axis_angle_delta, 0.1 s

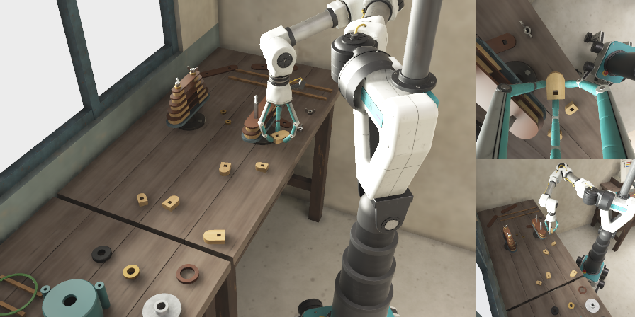R 152 -448 65, 0 0 -100, 22 98 0, 39, tips 0 -27 199, 23 13 199, -20 12 198. Base. Camera 481 841 1051, -12 -77 -63, -98 17 -3

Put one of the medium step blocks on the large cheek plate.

position: -0.2 -0.2 4.7; rotation: 0.06 -0.01 1.00 1.0; gripper: 2.4; thumb: 0.0 0.5 -0.1; index: -0.5 -0.6 -0.2; middle: 0.1 -0.1 0.0
base: 0.0 0.0 0.0
